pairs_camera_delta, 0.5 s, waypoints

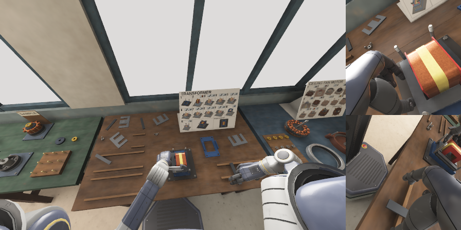R 366 345 611, 1 67 74, -99 10 -8, 96, tips 15 -12 123, 24 105 124, 7 106 126, -10 40 66, -21 39 59. L -14 281 678, 19 63 75, 8 76 -65, 23, tips 15 -20 124, 15 -73 125, 6 -43 74, -10 -40 66, -21 -40 59. Base. Camera 1541, 0 -65 -76

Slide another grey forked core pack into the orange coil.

R: position x=+0 y=+0 z=+0 thumb thumb_x=+0 thumb_y=+0 thumb_z=+0 index index_x=+0 index_y=+0 index_z=+0 middle middle_x=+0 middle_y=+0 middle_z=+0 ring ring_x=+0 ring_y=+0 ring_z=-1 little little_x=+0 little_y=+0 little_z=+0 | L: position x=+6 y=+0 z=+1 rotation rx=+0.0 ry=+0.1 rz=+0.0 grip=-1 thumb thumb_x=+1 thumb_y=+0 thumb_z=+0 index index_x=+1 index_y=+0 index_z=+0 middle middle_x=+0 middle_y=+0 middle_z=-1 ring ring_x=+0 ring_y=+0 ring_z=+0 little little_x=+0 little_y=+0 little_z=+0 | base forward=+0 left=+0 turn_left=+0.0
